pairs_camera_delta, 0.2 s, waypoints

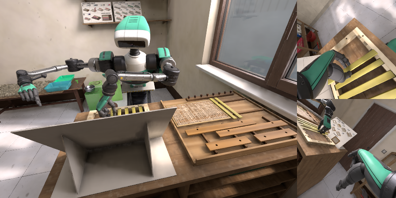R -617 26 748, 37 92 11, 57 -13 -81, 72, tips 15 -12 123, 15 105 124, 6 44 74, -10 40 66, -21 39 60. L -199 87 711, 35 80 49, 92 -38 -3, 15, tips 15 -31 124, 24 -61 125, 6 -61 125, -10 -43 56, -22 -42 51. Base. Camera 476, -4 -87 -49

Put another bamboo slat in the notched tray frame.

R: position x=+1 y=+0 z=+0 grip=-1 thumb thumb_x=+0 thumb_y=+0 thumb_z=+0 index index_x=+0 index_y=+0 index_z=+1 middle middle_x=+0 middle_y=+0 middle_z=+0 ring ring_x=+0 ring_y=+0 ring_z=+0 little little_x=+1 little_y=+0 little_z=+0 | L: position x=-4 y=+13 z=+5 rotation rx=-0.3 ry=-0.2 rz=+0.4 grip=-15 thumb thumb_x=+1 thumb_y=-14 thumb_z=-4 index index_x=-1 index_y=+6 index_z=-2 middle middle_x=+0 middle_y=+7 middle_z=-3 ring ring_x=+0 ring_y=+0 ring_z=+0 little little_x=+1 little_y=+1 little_z=+0 | base forward=+0 left=+0 turn_left=+0.0
